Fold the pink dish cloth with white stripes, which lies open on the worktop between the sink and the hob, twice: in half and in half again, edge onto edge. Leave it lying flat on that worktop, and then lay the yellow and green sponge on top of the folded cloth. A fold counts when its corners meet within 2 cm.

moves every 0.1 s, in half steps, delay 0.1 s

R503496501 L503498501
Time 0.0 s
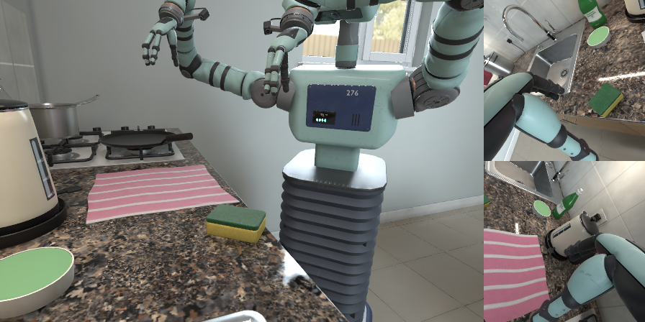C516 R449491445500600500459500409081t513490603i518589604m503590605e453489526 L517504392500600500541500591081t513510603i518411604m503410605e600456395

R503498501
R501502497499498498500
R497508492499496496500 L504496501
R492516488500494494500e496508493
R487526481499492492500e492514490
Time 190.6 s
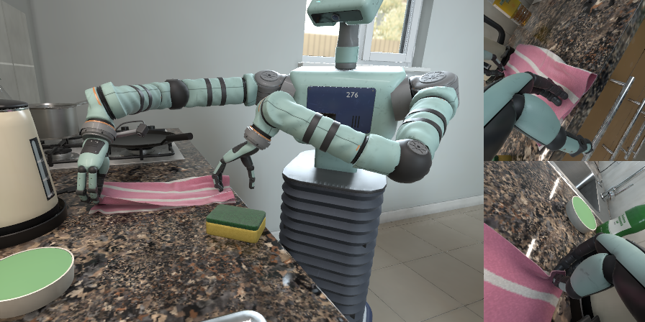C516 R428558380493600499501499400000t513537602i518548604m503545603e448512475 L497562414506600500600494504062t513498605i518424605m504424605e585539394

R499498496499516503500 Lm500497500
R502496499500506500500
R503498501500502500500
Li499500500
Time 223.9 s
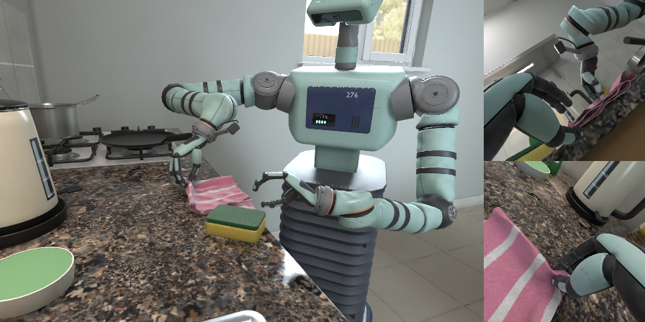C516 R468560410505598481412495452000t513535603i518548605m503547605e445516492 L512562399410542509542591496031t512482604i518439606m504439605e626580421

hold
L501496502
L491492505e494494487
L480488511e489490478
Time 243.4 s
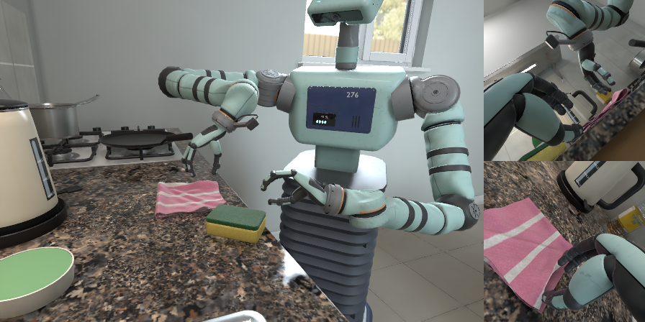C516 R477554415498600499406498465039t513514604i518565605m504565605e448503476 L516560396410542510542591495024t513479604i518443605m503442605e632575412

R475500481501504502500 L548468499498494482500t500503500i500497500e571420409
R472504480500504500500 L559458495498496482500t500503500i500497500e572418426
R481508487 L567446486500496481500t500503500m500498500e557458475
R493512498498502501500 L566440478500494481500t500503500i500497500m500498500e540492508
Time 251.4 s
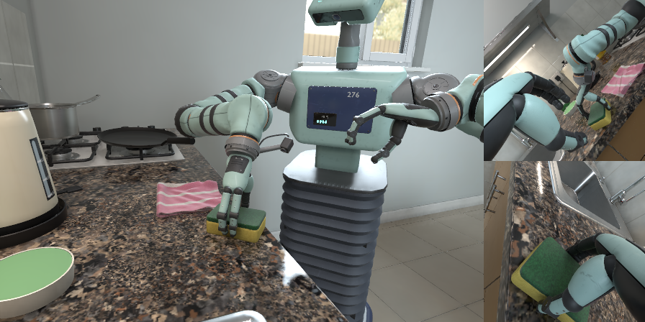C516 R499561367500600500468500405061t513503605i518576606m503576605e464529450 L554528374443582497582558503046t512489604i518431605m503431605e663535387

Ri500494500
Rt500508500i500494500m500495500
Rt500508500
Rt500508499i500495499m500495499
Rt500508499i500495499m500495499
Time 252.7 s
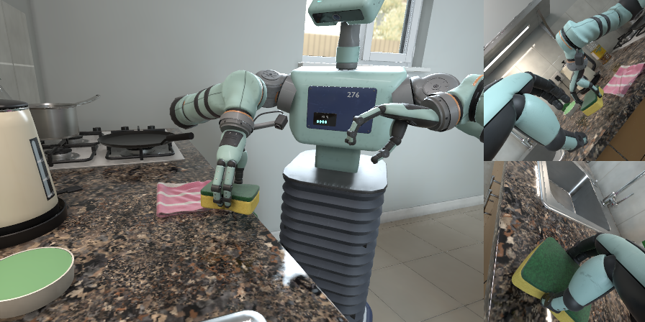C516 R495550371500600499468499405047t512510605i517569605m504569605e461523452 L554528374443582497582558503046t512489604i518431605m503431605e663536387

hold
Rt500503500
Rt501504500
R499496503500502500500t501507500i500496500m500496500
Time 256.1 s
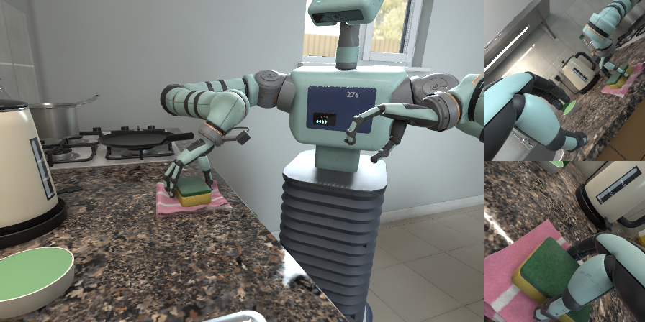C516 R472560399500600500410500457073t512496605i518582606m503582605e450516470 L554528374443582497582557503046t512489604i518431605m503431605e663536387

R503446503m500503500
R504430505
R511418513
R520412523
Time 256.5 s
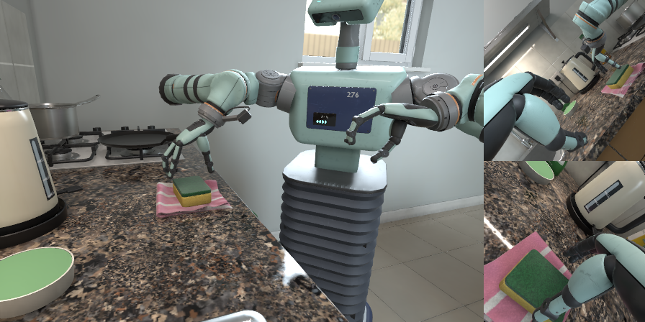C516 R473547400500600500410500457079t512494604i518585606m503585605e449509470 L554528374443582497582557503046t512489604i518431605m503431605e663536387

R529418537
R539428548e505422515
R543436553e511414520 Le497500499
R540444552e517416520
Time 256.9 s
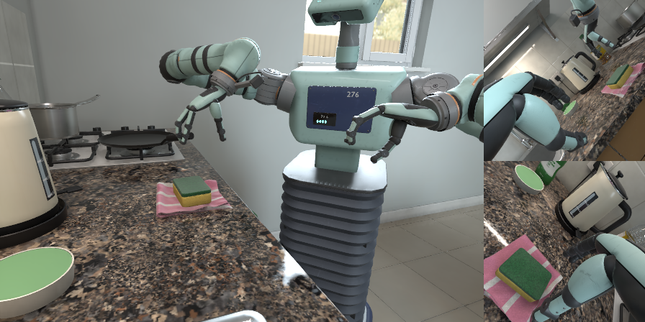C516 R480530408499600499410499457079t512494604i518585606m503585605e450493473 L554528374443582497582558503046t512489604i518431605m503431605e663535387

R533456544e515436518
R526466534e515454512
R515480518e508474506
hold
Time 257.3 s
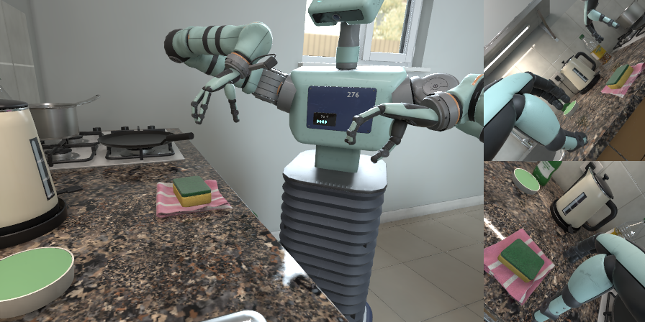C516 R486522416499600500410499457079t512494604i518585606m503585605e453478478 L554528374443582497582558503046t512489604i518431605m503431605e663535387

hold
hold
hold
hold
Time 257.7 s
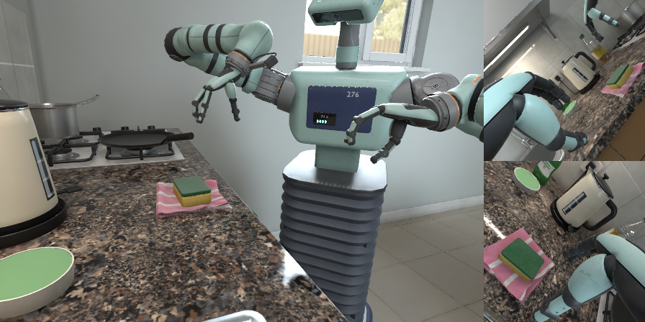C516 R486522417500600500410500457079t512494604i518585606m503585605e453476478 L554528374443582497582557503046t512489604i518431605m503431605e663535387

hold
hold
hold
hold
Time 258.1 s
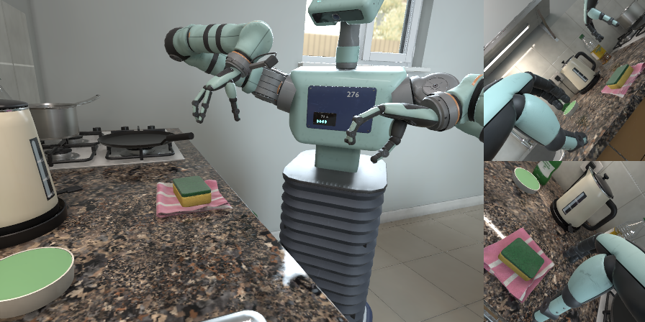C516 R486522417500600500410500457079t512494604i518585606m503585605e453476478 L554528374443582497582557503046t512489604i518431605m503431605e663535387

hold
hold
hold
hold
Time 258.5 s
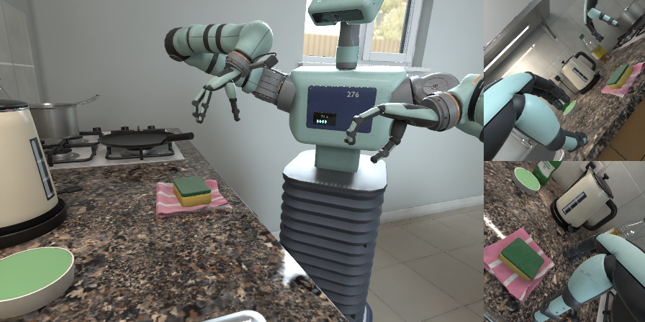C516 R486522417500600500410500457079t512494604i518585606m503585605e453476478 L554528374443582497582557503046t512489604i518431605m503431605e663535387

done
